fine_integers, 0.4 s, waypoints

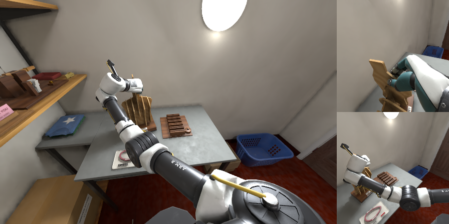R 734 -230 388, 75 -14 -65, -13 -99 7, 1, tips 15 40 125, 21 56 126, 4 56 125, -13 54 122, -28 52 109. Base. Head -33 36. Camera 81 -50 696, 66 -44 -61, -54 -84 2
73397,-22968,38830,27459,-1351,12573,81,1474,3998,12492,2077,5602,12608,437,5556,12507,-1317,5390,12165,-2771,5159,10941,0,0,0,-5752,6292

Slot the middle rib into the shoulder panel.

73344,-23130,37629,27457,-1354,12579,58,1537,5880,11790,2005,4378,12130,448,5278,12372,-1274,5227,12064,-2730,5079,10916,13,6,-6,-5748,6293
